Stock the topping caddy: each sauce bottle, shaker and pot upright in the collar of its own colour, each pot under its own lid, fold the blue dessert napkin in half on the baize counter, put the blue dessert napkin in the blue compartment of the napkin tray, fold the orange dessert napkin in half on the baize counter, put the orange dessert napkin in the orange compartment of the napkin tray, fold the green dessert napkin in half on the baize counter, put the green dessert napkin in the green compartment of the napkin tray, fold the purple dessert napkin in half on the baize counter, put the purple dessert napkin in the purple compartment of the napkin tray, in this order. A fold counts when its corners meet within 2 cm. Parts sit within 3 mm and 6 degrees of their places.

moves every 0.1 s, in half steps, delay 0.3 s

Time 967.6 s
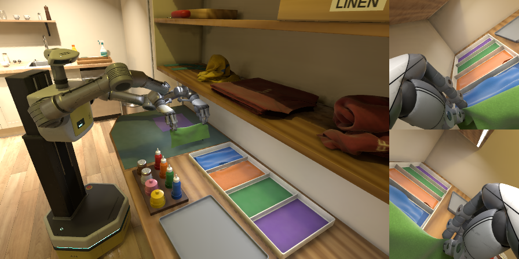C527 R472640520523591466551459425000t518545633i525559635m507558634r489547560e415561489 L515640544524591467445541573000t518453634i527441637m506449633r489453561e419637617

Rt501514494 Lt501485494
Rt501514494 Lt501485494
Rt501514494 Lt501485494
Rt501514495 Lt501485494
Rt501514495 Lt501485494
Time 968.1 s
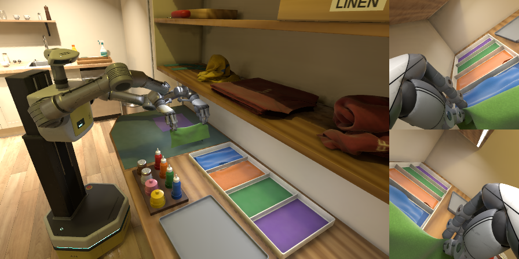C527 R472640520523591466551459425000t518545633i525559635m507558634r489547560e415561489 L515640544524591467445541573000t518453634i527441637m506449633r489453561e419637617

Rt501514495 Lt501485494
Rt501514495 Lt501485494
Rt501514494 Lt501485494
Rt501514494 Lt501485494
Rt501514494 Lt501485494
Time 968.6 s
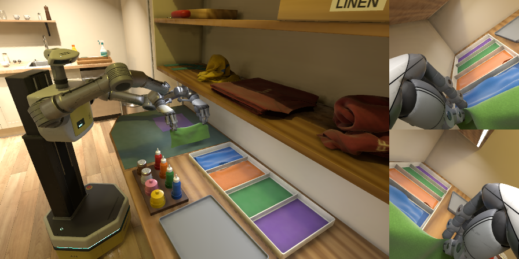C527 R472640520523591466551459425000t518545633i525559635m507558634r489547560e415561489 L515640544524591467445541573000t518453634i527441637m506449633r489453561e419637617

Rt501514495 Lt501485494
Rt501514495 Lt501485494
Rt501514495 Lt501485494
Rt501514494 Lt501485494
Rt501514494 Lt501485494
